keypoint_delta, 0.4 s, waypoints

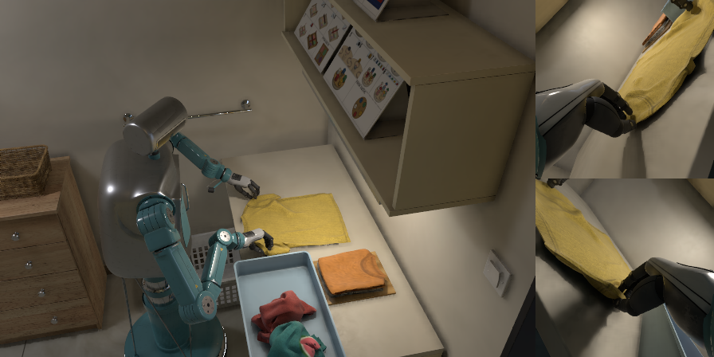R -53 1348 1353, 43 90 11, 75 -42 52, 10, tips 16 34 124, 21 59 125, 4 59 125. L -109 1349 1679, 45 89 5, -86 42 29, 10, tips 15 -34 124, 21 -59 125, 4 -59 125. Base. Camera 1378, -2 60 80, 100 3 0

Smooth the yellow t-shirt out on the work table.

R541496475485506496500503486t500500500i500500500m500500500 L523501538500500501502498512t500500500i500500500m500500500
